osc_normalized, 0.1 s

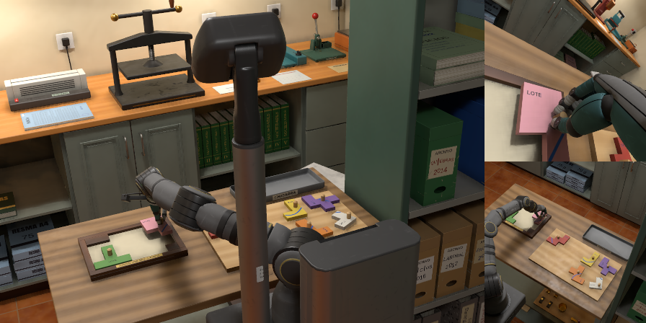R 659 154 907, 5 4 -100, 86 -51 2, 5, tips 12 29 105, 18 46 105, 4 49 106. Base. Camera -908 513 1851, 83 -34 -44, -39 -92 -5

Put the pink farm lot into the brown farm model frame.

[0.000, 0.000, 0.000, 0.000, 0.000, 0.000, 1.00, 0.000, 0.000, 0.000, 0.000, 0.000, 0.000, 0.000, 0.000, 0.000, 0.000, 0.000, 0.000]
